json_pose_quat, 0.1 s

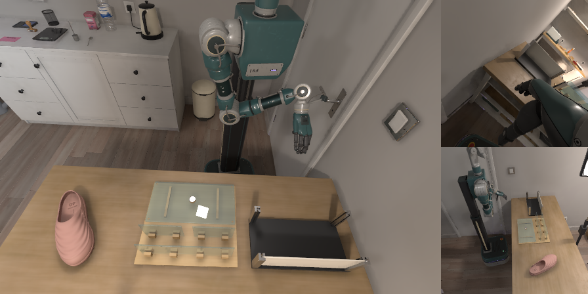R 228 214 114, 0 0 -100, 100 0 0, 96, tips 15 -12 123, 21 106 124, 4 106 125, -13 107 122, -28 104 102. Base. Camera 784 -259 802, -62 13 -77, 14 99 5
{"arm": {"position": [0.228, 0.214, 0.114], "rotation": [0.000, -0.707, -0.707, 0.000], "gripper": 0.096, "thumb": [0.015, -0.012, 0.123], "index": [0.021, 0.106, 0.124], "middle": [0.004, 0.106, 0.125], "ring": [-0.013, 0.107, 0.122], "little": [-0.028, 0.104, 0.102]}, "base": [0.000, 0.000, 0.000]}

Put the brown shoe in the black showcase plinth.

{"arm": {"position": [0.237, 0.201, 0.118], "rotation": [0.000, -0.709, -0.706, 0.000], "gripper": 0.093, "thumb": [0.015, -0.005, 0.124], "index": [0.021, 0.099, 0.125], "middle": [0.004, 0.099, 0.125], "ring": [-0.013, 0.100, 0.122], "little": [-0.028, 0.099, 0.105]}}
